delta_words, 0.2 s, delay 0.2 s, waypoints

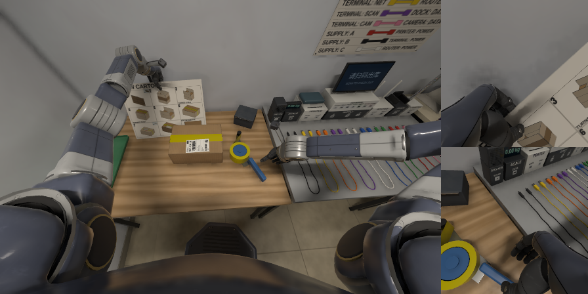R 212 587 332, -47 88 8, 76 36 54, 46, tips 15 16 124, 21 77 125, 4 78 125, -13 78 122, -28 80 110. L -313 464 692, 0 100 5, -2 5 -100, 0, tips 16 -33 123, 22 -49 123, 5 -48 122, -13 -49 122, -28 -51 109. Base. Head 3 56. Camera 1479, 0 83 56, 100 0 0

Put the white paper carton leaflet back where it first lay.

R right 1 down 1 near 1 open 1t500499500i501500500m500500500r500500500l500499500 L away 1 tipaway 1 close 1t504463482i497520491m501506498r500502500l502503499 B500500500 E503497
